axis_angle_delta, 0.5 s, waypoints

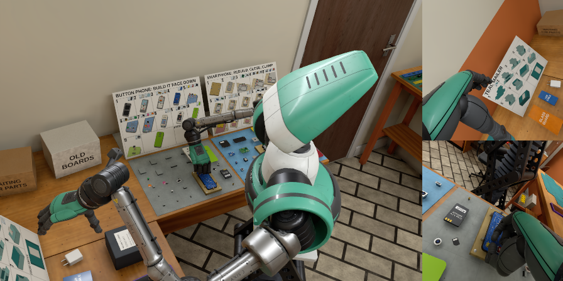R 243 -414 850, -12 -5 -99, -50 86 2, 0, tips 17 38 106, 18 57 108, 6 43 74, -10 41 66, -22 39 60. L 530 277 1293, 0 0 -100, -100 0 0, 96, tips 15 12 123, 21 -106 124, 4 -106 125, -13 -107 122, -28 -104 102. Base. Camera 237 854 2098, 0 -76 -64, -99 -8 11

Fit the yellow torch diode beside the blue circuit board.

right position: 0.0 0.0 -1.0; thumb: 0.0 0.4 0.0; index: 0.1 -0.6 0.0; middle: 0.0 0.0 0.0; ring: 0.0 0.0 0.0; little: 0.0 0.0 -0.1
left position: 0.0 0.0 0.0
base: 0.0 0.0 0.0
